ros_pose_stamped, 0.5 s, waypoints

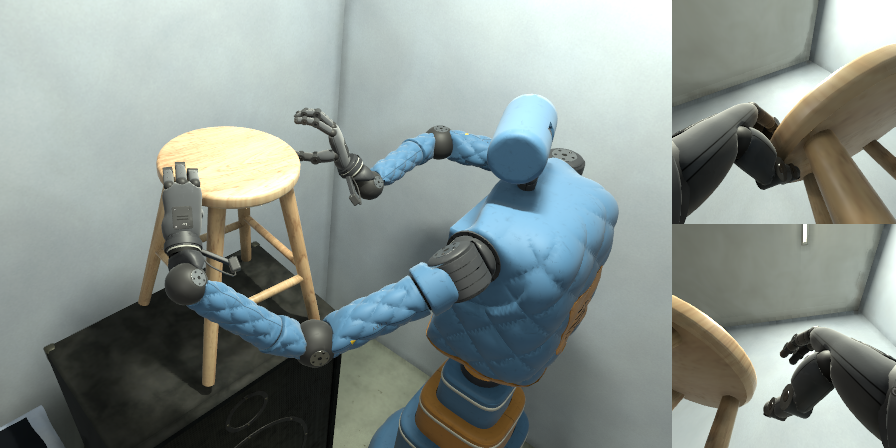R 511 238 1363, 75 64 14, -4 -17 99, 70, tips 16 3 123, 28 90 125, 6 90 125, -16 89 121. L 509 553 1392, 82 -54 -18, -11 16 -98, 27, tips 17 -18 124, 25 -60 123, 6 -62 122, -14 -60 120. Camera -267 1078 2036, 48 -62 -63, -76 -65 6
right_pose: {position: {x: 0.5108, y: 0.2384, z: 1.3631}, orientation: {x: 0.305, y: 0.581, z: 0.700, w: 0.281}}
right_gripper: {position: 0.0703}
right_thumb: {thumb_x: 0.0165, thumb_y: 0.0030, thumb_z: 0.1235}
right_index: {index_x: 0.0275, index_y: 0.0899, index_z: 0.1246}
right_middle: {middle_x: 0.0056, middle_y: 0.0898, middle_z: 0.1246}
right_ring: {ring_x: -0.0163, ring_y: 0.0887, ring_z: 0.1212}
left_pose: {position: {x: 0.5086, y: 0.5530, z: 1.3921}, orientation: {x: -0.339, y: 0.690, z: -0.552, w: 0.322}}
left_gripper: {position: 0.0266}
left_thumb: {thumb_x: 0.0170, thumb_y: -0.0178, thumb_z: 0.1240}
left_index: {index_x: 0.0247, index_y: -0.0597, index_z: 0.1232}
left_middle: {middle_x: 0.0056, middle_y: -0.0621, middle_z: 0.1219}
left_ring: {ring_x: -0.0138, ring_y: -0.0602, ring_z: 0.1205}

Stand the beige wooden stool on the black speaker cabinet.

right_pose: {position: {x: 0.5010, y: 0.2142, z: 1.3606}, orientation: {x: 0.303, y: 0.581, z: 0.701, w: 0.281}}
right_gripper: {position: 0.0729}
right_thumb: {thumb_x: 0.0170, thumb_y: 0.0021, thumb_z: 0.1235}
right_index: {index_x: 0.0280, index_y: 0.0914, index_z: 0.1242}
right_middle: {middle_x: 0.0056, middle_y: 0.0918, middle_z: 0.1242}
right_ring: {ring_x: -0.0166, ring_y: 0.0915, ring_z: 0.1211}
left_pose: {position: {x: 0.5102, y: 0.5954, z: 1.3966}, orientation: {x: -0.345, y: 0.688, z: -0.552, w: 0.321}}
left_gripper: {position: 0.0117}
left_thumb: {thumb_x: 0.0202, thumb_y: -0.0545, thumb_z: 0.1129}
left_index: {index_x: 0.0237, index_y: -0.0491, index_z: 0.1193}
left_middle: {middle_x: 0.0056, middle_y: -0.0618, middle_z: 0.1217}
left_ring: {ring_x: -0.0137, ring_y: -0.0591, ring_z: 0.1206}
